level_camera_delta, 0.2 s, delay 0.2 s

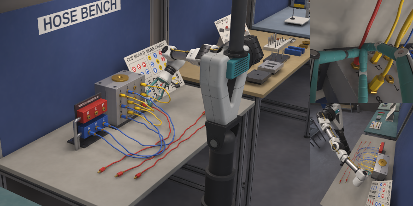R -33 1095 2471, -53 73 -43, -49 -68 -55, 7, tips 0 -7 195, 13 -3 200, 9 -1 190. Base. Camera 1159, 0 40 92, 100 0 0

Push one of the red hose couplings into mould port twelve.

R498501501500500500567t500537481i439475458m530479477 B500500500
